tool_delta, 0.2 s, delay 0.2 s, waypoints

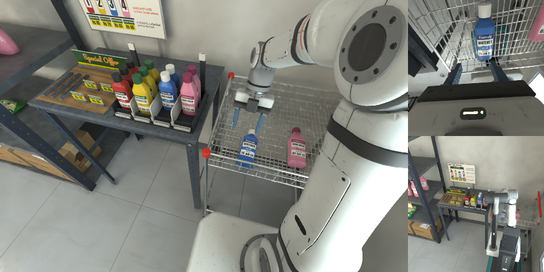R 142 473 401, -11 95 -29, 94 1 -34, 67. Base. Camera 1413, 0 79 61, 100 0 0

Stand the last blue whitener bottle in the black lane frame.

R524526517499493500500 B500500500
